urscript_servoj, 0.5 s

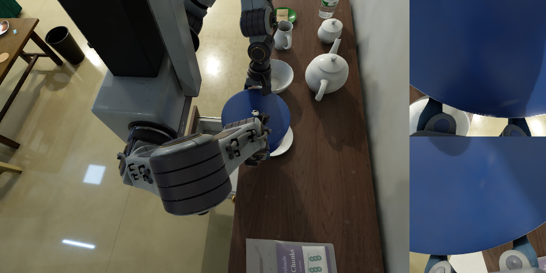R joints 147 18 35 138 21 -15 106, 270 -101 936, 0 22 -98, 100 0 0, 72. L joints 139 26 45 137 34 -15 104, 270 101 936, 0 -23 -97, -100 0 0, 72. Torso joints 455. Base. Camera 268 -364 1605, -20 41 -89, 98 16 -14
servoj([2.5603, 0.3113, 0.6139, 2.4000, 0.3608, -0.2688, 1.8436]) # right
rq_move(0) # right
servoj([2.4258, 0.4574, 0.7928, 2.3937, 0.5918, -0.2577, 1.8128]) # left
rq_move(0) # left
set_torso([0.455])
set_base([0.000, 0.000, 0.0000])

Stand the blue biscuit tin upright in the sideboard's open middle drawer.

servoj([2.5540, 0.3077, 0.6270, 2.3949, 0.3472, -0.2612, 1.8589]) # right
servoj([2.4201, 0.4532, 0.8037, 2.3907, 0.5771, -0.2502, 1.8240]) # left
set_base([-0.019, 0.008, 0.0003])
